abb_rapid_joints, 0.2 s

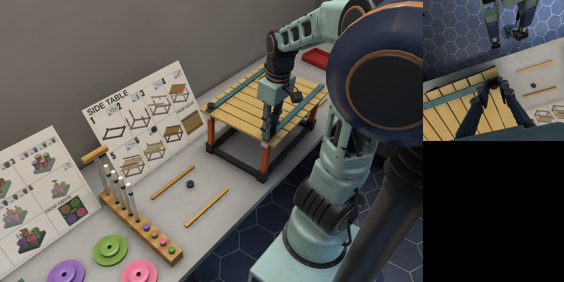R joints 103 2 67 124 -2 56 148, 306 -208 230, 0 0 -100, 5 100 0, 25. Torso joints 345. Base. Camera -75 485 880, 49 -55 -67, -75 -67 0
MoveAbsJ [103.0,1.7,66.8,123.6,-1.8,55.8,147.9], vmax, fine, tool0;
g_MoveTo 25.1;
Set_torso [344.8];
Set_base [0.0,0.0,0.0];

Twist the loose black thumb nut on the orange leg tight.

MoveAbsJ [100.8,2.4,65.3,123.7,-2.8,56.2,160.1], vmax, fine, tool0;
g_MoveTo 39.3;
Set_base [0.0,-0.2,0.0];
